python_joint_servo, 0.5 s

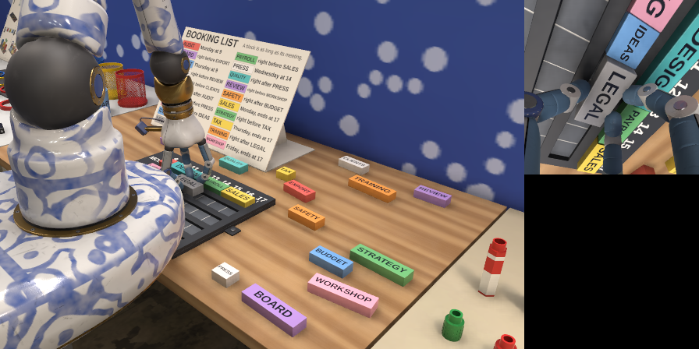R joints -40 37 -10 129 11 9 22, 390 171 40, 12 -2 -99, 99 -2 12, 31, tips 0 -31 147, 17 11 147, -16 11 147. Torso joints 565. Base. Camera -199 -583 514, 66 61 -44, 68 -73 1
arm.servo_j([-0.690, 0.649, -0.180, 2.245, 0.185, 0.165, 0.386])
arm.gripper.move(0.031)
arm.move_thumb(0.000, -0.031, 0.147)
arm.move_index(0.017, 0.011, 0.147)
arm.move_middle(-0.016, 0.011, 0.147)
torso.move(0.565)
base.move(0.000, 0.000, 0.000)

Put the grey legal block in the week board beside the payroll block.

arm.servo_j([-0.692, 0.653, -0.180, 2.247, 0.187, 0.159, 0.387])
arm.gripper.move(0.016)
arm.move_thumb(0.000, -0.022, 0.145)
arm.move_index(0.016, 0.005, 0.146)
arm.move_middle(-0.015, 0.005, 0.146)
